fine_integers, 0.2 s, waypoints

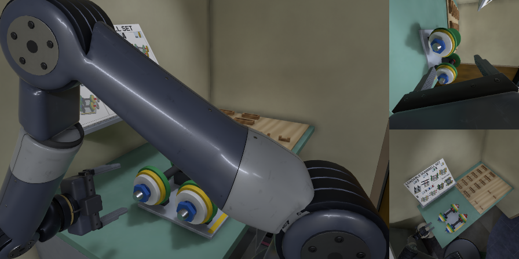R 492 -35 160, 1 -98 -20, 26 -19 95, 96. Base. Camera 33 302 517, 53 -76 -37, -83 -56 -3
49169,-3495,16046,17633,2382,-1804,9562,0,0,0

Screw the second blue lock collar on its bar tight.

47488,-1010,20046,19241,3118,-2092,9962,-33,-13,0
